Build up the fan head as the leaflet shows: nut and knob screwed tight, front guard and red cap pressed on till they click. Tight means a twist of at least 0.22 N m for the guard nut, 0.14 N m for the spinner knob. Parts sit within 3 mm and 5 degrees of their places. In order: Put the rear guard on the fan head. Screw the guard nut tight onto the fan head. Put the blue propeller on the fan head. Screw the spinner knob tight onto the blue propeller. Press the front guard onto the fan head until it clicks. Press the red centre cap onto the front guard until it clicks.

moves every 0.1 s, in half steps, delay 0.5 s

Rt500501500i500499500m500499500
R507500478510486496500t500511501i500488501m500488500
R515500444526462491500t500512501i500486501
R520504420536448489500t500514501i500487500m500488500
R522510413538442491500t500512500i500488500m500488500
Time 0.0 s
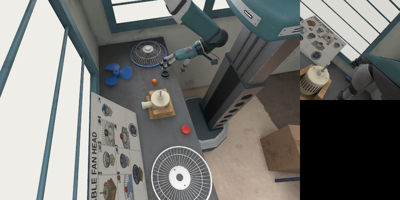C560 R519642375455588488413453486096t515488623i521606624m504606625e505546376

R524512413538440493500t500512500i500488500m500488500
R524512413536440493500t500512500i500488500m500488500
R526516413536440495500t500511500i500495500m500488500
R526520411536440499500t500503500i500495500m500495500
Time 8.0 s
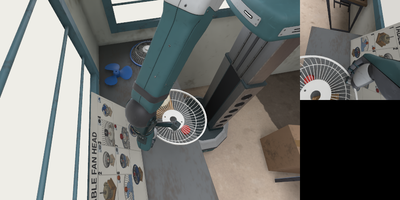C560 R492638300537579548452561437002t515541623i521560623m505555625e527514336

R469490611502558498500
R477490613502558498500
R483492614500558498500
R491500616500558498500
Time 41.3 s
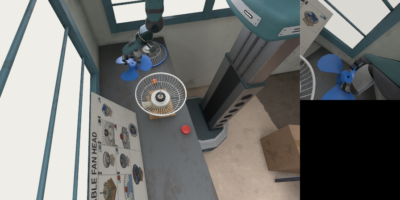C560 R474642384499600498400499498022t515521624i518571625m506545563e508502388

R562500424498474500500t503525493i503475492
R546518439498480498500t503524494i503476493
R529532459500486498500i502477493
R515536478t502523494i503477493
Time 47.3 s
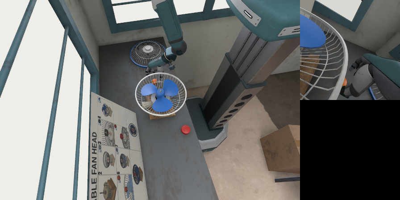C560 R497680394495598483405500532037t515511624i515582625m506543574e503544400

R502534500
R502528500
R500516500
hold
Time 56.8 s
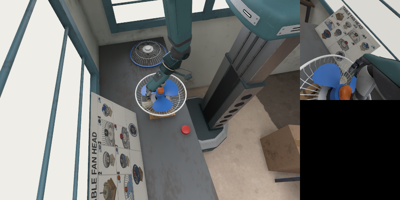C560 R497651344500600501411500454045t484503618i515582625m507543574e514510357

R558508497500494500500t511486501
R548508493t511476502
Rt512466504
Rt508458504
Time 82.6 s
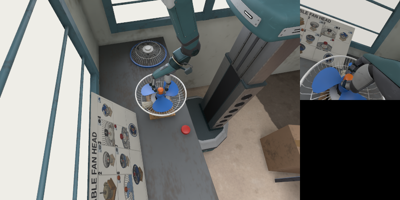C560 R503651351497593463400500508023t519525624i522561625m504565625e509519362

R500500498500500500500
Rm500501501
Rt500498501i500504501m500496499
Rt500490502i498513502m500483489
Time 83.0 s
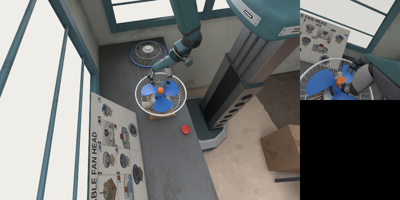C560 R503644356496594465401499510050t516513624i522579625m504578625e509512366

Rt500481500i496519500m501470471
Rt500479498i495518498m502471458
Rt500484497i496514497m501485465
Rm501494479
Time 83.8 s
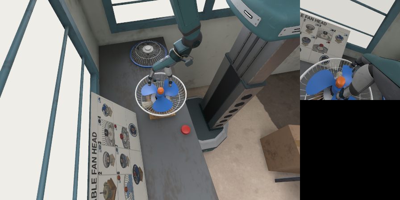C560 R503644356496594465401500510064t515494624i517600625m505546589e509512366

hold
R500500508t500501501i500499501
R495500538504508500500t500518502i500488502
R490500572506514500500t500517502
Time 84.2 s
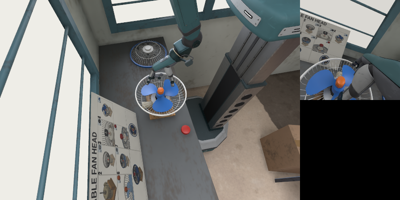C560 R503644356496594465401500510072t515488623i515606624m507544574e509512366

R486502592508518500500i500485501
R484508600510520498500t500509499i500488500
R484514600510520498500t500510500i500489500
R486518600510520498500t500505500i500496500
R485520604512518498500t500504500i500496500
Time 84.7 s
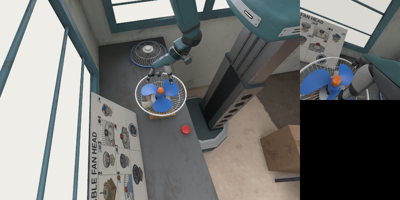C560 R502644364494595468401499516054t515501625i515596625m507544574e507512373

R483522608512518496500t500501500
R483524606510518496500t500512499i501487499m500500498
R483524604510518496500t500503500i500495500m499500500
R483524604510516496500t501515498i501484498m500500498
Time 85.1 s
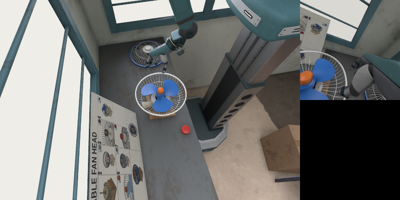C560 R498647385491597476405498531037t515512625i515583626m507544574e504514392

R483526604510514494500t499495500i499505500m500500501
R483526604510512494500
R483528604510510494500
R485532602508510494500
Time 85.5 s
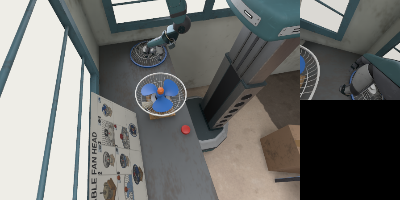C560 R494652408491598485410498543025t516519624i516574625m506544573e506516411

R486534600508508494500
R488534594508506494500
R488534588508506494500
R490536570506502494500
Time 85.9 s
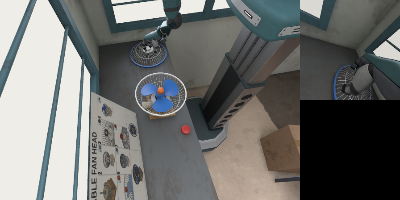C560 R491659430494600492414499551031t515515624i515578625m506544574e510519427

R495536548504500496500
R499522524
R502506508502500500500
hold
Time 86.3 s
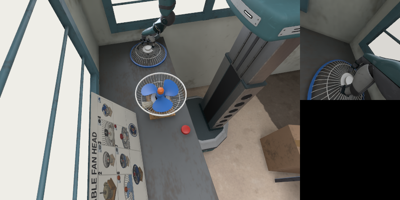C560 R487667450498600498417500556032t514514624i515579625m506544574e515526438

hold
hold
hold
hold
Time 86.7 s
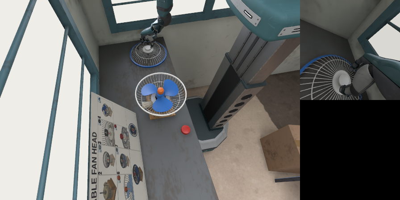C560 R486672457500600500417500556032t514514624i515579625m506544574e517531441

R500500498
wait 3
R502510500
R502522500
R502526502
R500526502
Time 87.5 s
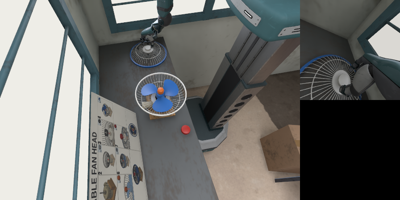C560 R487672457500600500417500556032t514514624i515579625m506544574e517531441

R500516500
R500504500
Rt501500500
hold
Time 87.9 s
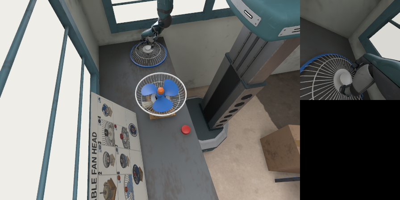C560 R487675457500600500417500556032t514514624i515579625m506544574e517535441

Rt501507500i501494500
Rt500513500i500488500
hold
Rt500512500i500493500
Rt501505499i501495499m500500499
Rt501512497i502488497m500500497
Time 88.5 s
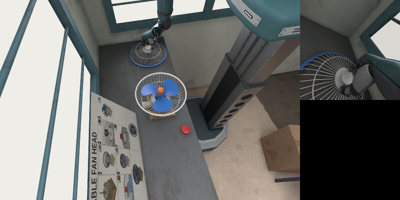C560 R487677457500600500417500556032t515514624i515578625m506544574e517536441

Rt502518495i503481495
Ri503483495m500500497
R502500498t502520495i503480495m500500497
R502472496m500500497
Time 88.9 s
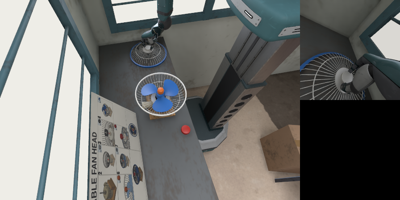C560 R487677457500600500417500556021t515521625i515571625m506544573e517536441

R502440494m500500497
R502414484500496500500
R505402468500494500500m500500497
R505404450500490500500
R508412434500488500500m500500497
R510424422500484500500
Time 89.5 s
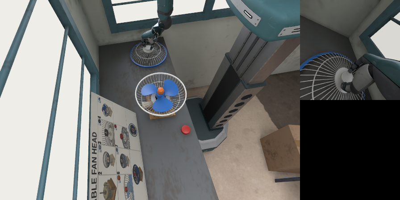C560 R487673457500600500417500556019t515523624i516570625m506544568e517530441

R512434412500482500500
R514442404498480498500m500501499
R514448400498478498500
R515454396500476500500
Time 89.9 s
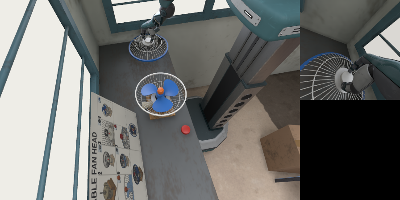C560 R489650446500600500413499550019t515522624i516569625m507544565e516510435

R513462396500474500500
R513468394500472500500
R515472392500470500500
R517478388498468498500
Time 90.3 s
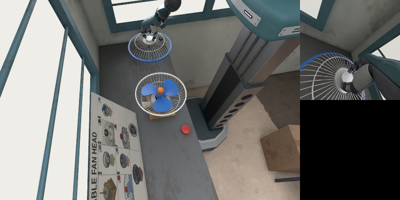C560 R492638429500600500408500538020t515522624i516569625m507545563e515496421

R517482384498468500500
R517486384498466500500
R517490386498466500500
R517496386498466500500
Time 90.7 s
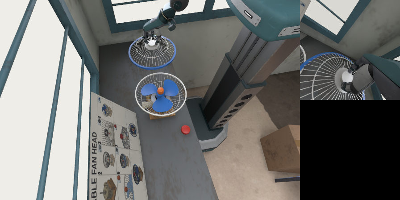C560 R495630408499600501402499518020t515522624i516569625m507545563e515489405

R519500384498464500500
R519508386500466500500
R517518394500468500500
R512534420498478500500
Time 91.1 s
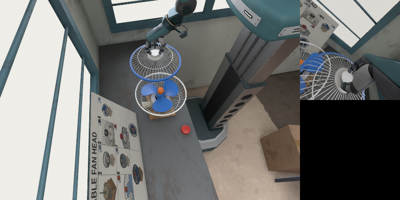C560 R499627384500600501400500493020t515522624i516569625m507545563e516486387

R507544450498488500500
R505546474498494500500
R504540490t503520495
R502522496
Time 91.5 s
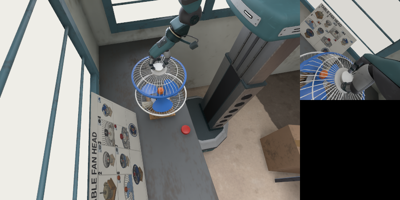C560 R503628361500600501405500468020t515523624i516569625m507545563e519488368

hold
hold
hold
R500504502502498500500
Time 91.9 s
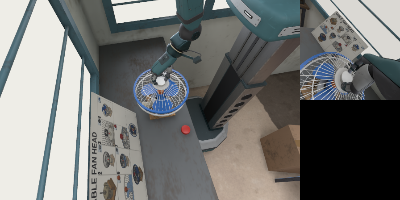C560 R504637352500600500408500460020t515523624i516569625m507545563e516498361

R500510504502498502500
R500512502
R500514500
R500514500
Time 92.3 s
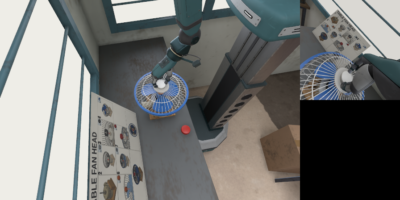C560 R504639352500600500408500460020t516522624i516569625m507545563e516499361

R500514500
R500514500
R500518500
R500518500t501520495
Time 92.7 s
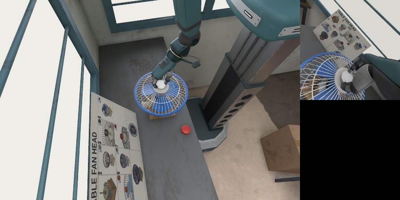C560 R504641352499600500409499459020t516522624i516569625m507545563e514502361

R500516500
R500510500
R500504500
R500502500
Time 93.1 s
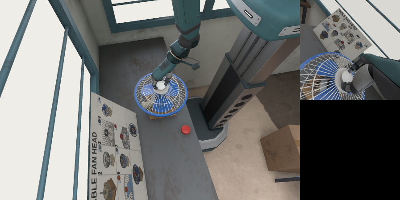C560 R504643352499600500409499459020t515522624i516569625m507545563e514504360

hold
hold
R500502502t501510498i501490498
R500500502t499500500i500499500
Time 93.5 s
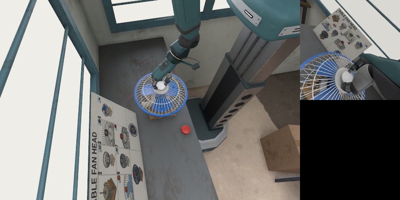C560 R504643352499600500409499459020t515522624i516569625m507545563e514503361

Rt500498500i500502500
R504494498500498500500t500496500i500504500
R516472484500492500500t500490500i500511500m500499503
R531450467500486500500t500487500i500517499m500499506
R551458445500478500500i500512500m500500506
R566478426500470498500m500500506
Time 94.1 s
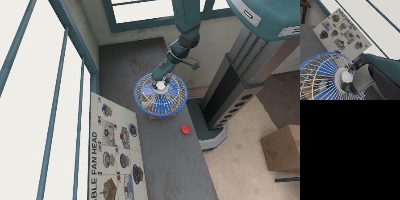C560 R504642352499600500409499459022t515521624i516571626m507545563e514503361

R570502418500468498500m500500505
R570522418498468500500i500499500m500499504
R568544422498470500500
R562562430500472498500
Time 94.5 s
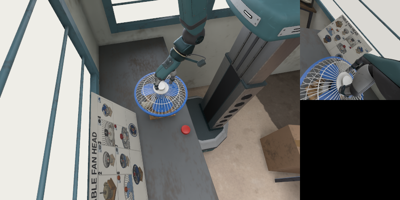C560 R513634343499600500415499447042t515508624i516587625m507544569e520495355

R549582443500478498500
R539596455498484500500
R529604467498488500500
R523606477500490500500
